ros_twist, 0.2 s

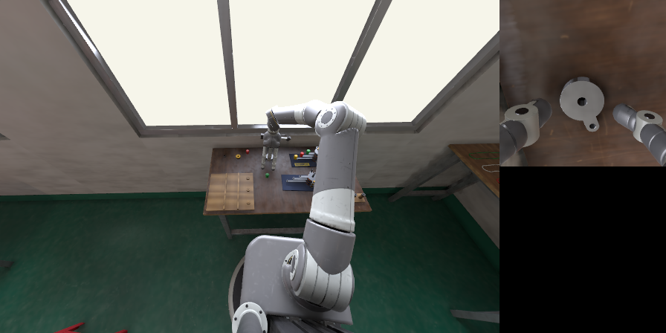R 707 106 804, 0 0 -100, -100 7 0, 61, tips 0 -43 176, 30 122 159, 0 41 178, -30 125 157. Base. Camera 13 164 1596, 59 6 -81, 10 -100 0

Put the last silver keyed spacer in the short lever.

twist: {linear: {x: 0.001, y: 0.000, z: -0.050}, angular: {x: 0.00, y: 0.00, z: 0.00}}
gripper: {position: 0.062}
thumb: {thumb_x: 0.000, thumb_y: 0.000, thumb_z: 0.000}
index: {index_x: 0.000, index_y: 0.000, index_z: 0.000}
middle: {middle_x: 0.000, middle_y: 0.000, middle_z: 0.000}
ring: {ring_x: 0.000, ring_y: 0.000, ring_z: 0.000}
cmd_vel: {linear: {x: 0.000, y: 0.000}, angular: {z: 0.00}}
